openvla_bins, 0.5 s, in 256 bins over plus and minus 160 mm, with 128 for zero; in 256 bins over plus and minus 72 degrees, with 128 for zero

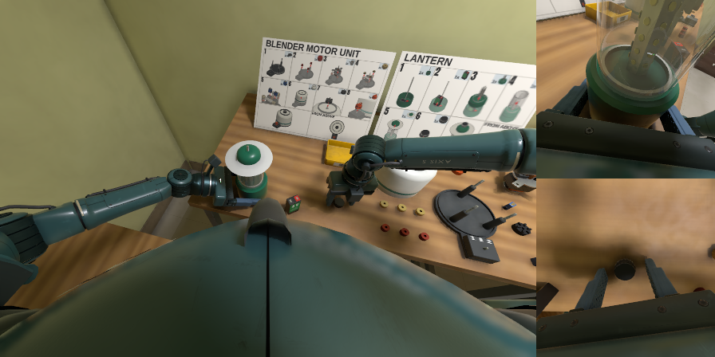R 212 67 598, 0 57 82, 100 -1 1, 56. L -44 28 622, 91 8 41, 19 80 -56, 90. Base. Head 0 55. Camera 550, 0 -57 -82

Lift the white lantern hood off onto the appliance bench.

117 94 85 128 128 128 148 128 128 128 128 128 128 186 128 128 128 128 128
